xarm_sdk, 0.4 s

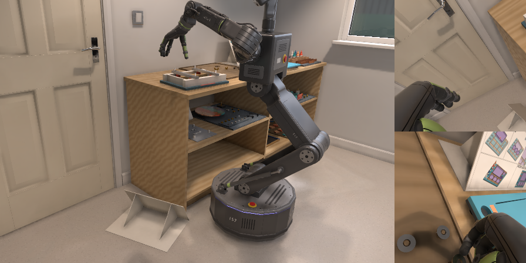R 448 -683 844, 0 0 -100, 50 -86 0, 8, tips 17 30 107, 18 62 108, 6 45 64, -10 42 58, -22 41 52. L 282 431 1058, 0 1 -100, -100 0 0, 96, tips 15 12 123, 21 -106 124, 4 -106 125, -13 -107 122, -28 -104 102. Base. Camera -586 1580 1254, 50 -78 -37, -83 -55 3
right.set_servo_cartesian([448.5, -683.2, 844.3, -179.7, 0.0, 30.2])
right.set_gripper_position(72)
right.move_thumb(17.4, 30.1, 107.0)
right.move_index(18.0, 61.9, 107.9)
right.move_middle(6.4, 44.5, 64.4)
right.move_ring(-9.7, 41.8, 57.5)
right.move_little(-21.6, 41.0, 52.1)
left.set_servo_cartesian([282.0, 430.6, 1057.6, 180.0, 0.3, -90.1])
left.set_gripper_position(850)
left.move_thumb(15.1, 12.0, 123.1)
left.move_index(21.1, -105.7, 124.2)
left.move_middle(4.0, -106.2, 125.3)
left.move_ring(-12.5, -106.9, 121.5)
left.move_little(-28.1, -104.4, 102.2)
base.move(0.0, 0.0, 0.0)

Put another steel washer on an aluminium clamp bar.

right.set_servo_cartesian([448.0, -683.6, 851.6, -179.7, 0.0, 30.2])
right.set_gripper_position(0)
right.move_thumb(18.1, 33.0, 104.9)
right.move_index(18.8, 57.5, 105.9)
right.move_middle(6.5, 44.7, 64.2)
right.move_ring(-9.9, 41.3, 57.9)
right.move_little(-21.3, 41.3, 51.8)
left.set_servo_cartesian([282.0, 430.7, 1057.5, 179.9, 0.2, -90.1])
base.move(0.0, -0.1, 0.0)
